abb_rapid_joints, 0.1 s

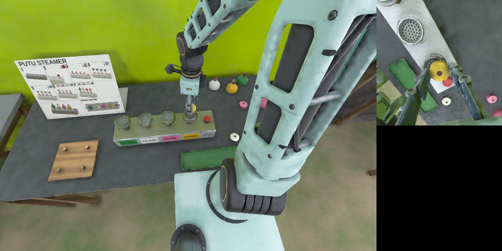R joints 9 15 25 127 -10 39 -53, 387 89 998, 1 0 -100, 97 -23 1, 44. Torso joints 411. Base. Head -4 60. Camera -14 130 1530, 50 -4 -87, -8 -100 0
MoveAbsJ [8.6,14.7,25.0,127.3,-10.1,39.2,-53.4], vmax, fine, tool0;
g_MoveTo 43.9;
Set_torso [410.9];
Set_base [0.0,0.0,0.0];
Set_head [-4.4,60.2];

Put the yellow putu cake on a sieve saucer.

MoveAbsJ [7.8,15.1,25.2,129.1,-10.2,37.5,-52.2], vmax, fine, tool0;
g_MoveTo 41.7;
Set_base [0.1,0.3,0.0];
